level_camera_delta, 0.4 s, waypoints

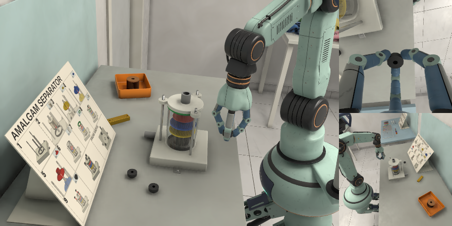R 201 511 784, 0 100 -1, 70 0 -72, 23, tips 0 -19 146, 16 10 146, -17 10 146. Base. Camera 685, 4 51 86, 100 -7 0

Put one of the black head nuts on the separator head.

R472425569501474499485t500516492i481489489m520488488 B500500500
